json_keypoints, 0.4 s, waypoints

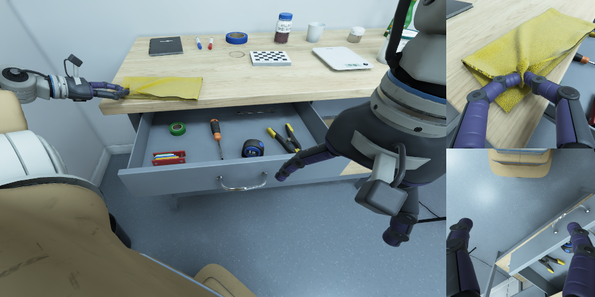R 284 12 258, 0 0 -100, 0 100 0, 126, tips 0 -74 146, 0 74 147. L 329 647 174, 89 -14 -43, -15 -99 0, 1, tips 0 10 144, 0 -7 143. Camera 96 53 497, 53 42 -74, 62 -79 0
{"right": {"points": [284.1, 11.8, 377.7, 283.8, -61.5, 257.9, 283.7, 84.6, 257.6], "thumb": [0.0, -74.4, 146.1], "index": [0.0, 73.6, 146.7]}, "left": {"points": [222.2, 663.4, 225.6, 327.9, 636.6, 174.5, 331.0, 656.8, 174.5], "thumb": [0.0, 10.4, 144.5], "index": [0.0, -6.8, 142.9]}}

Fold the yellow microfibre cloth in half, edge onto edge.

{"right": {"points": [284.1, 11.9, 378.1, 283.9, -61.3, 258.2, 283.9, 84.8, 258.1]}, "left": {"points": [222.0, 663.7, 225.5, 324.9, 619.7, 174.2, 333.4, 674.1, 174.2], "thumb": [0.0, 27.0, 146.0], "index": [0.0, -27.3, 146.7]}}
